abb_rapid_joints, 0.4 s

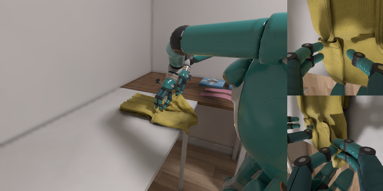R joints 53 75 -63 100 -59 49 -76, 431 -215 867, 5 67 -74, 5 -75 -66, 0, tips 0 -3 142, 12 5 145, -12 7 145. L joints 102 2 -103 60 -88 83 -24, 459 -55 849, 16 38 -91, -19 -90 -40, 42, tips 0 30 145, 12 -29 146, -12 -29 146. Torso joints 486. Base. Camera 158 694 1229, 44 -82 -37, -88 -48 -1
T_ROB_R: MoveAbsJ [52.9,74.7,-63.4,99.9,-58.9,49.0,-76.0], vmax, fine, tool0;
T_ROB_R: g_MoveTo 0.0;
T_ROB_R: Set_thumb [0.0,-3.2,142.0];
T_ROB_R: Set_index [11.5,4.6,144.7];
T_ROB_R: Set_middle [-11.5,7.4,145.4];
T_ROB_L: MoveAbsJ [102.2,1.6,-103.0,60.0,-88.2,83.4,-23.9], vmax, fine, tool0;
T_ROB_L: g_MoveTo 41.7;
T_ROB_L: Set_thumb [0.0,29.9,145.3];
T_ROB_L: Set_index [11.5,-29.1,146.2];
T_ROB_L: Set_middle [-11.5,-28.8,146.2];
Set_torso [486.2];
Set_base [0.0,0.0,0.0];

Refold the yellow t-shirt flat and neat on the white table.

T_ROB_R: MoveAbsJ [54.6,78.9,-63.3,103.0,-56.2,50.0,-75.5], vmax, fine, tool0;
T_ROB_R: Set_thumb [0.0,11.4,133.7];
T_ROB_R: Set_index [11.5,-8.1,138.6];
T_ROB_R: Set_middle [-11.5,-7.8,138.2];
T_ROB_L: MoveAbsJ [100.6,-0.4,-104.3,56.9,-88.8,83.4,-24.8], vmax, fine, tool0;
T_ROB_L: g_MoveTo 44.9;
T_ROB_L: Set_thumb [0.0,30.9,145.3];
T_ROB_L: Set_index [11.5,-29.6,146.2];
T_ROB_L: Set_middle [-11.5,-30.3,146.2];
Set_base [0.1,0.0,0.0];
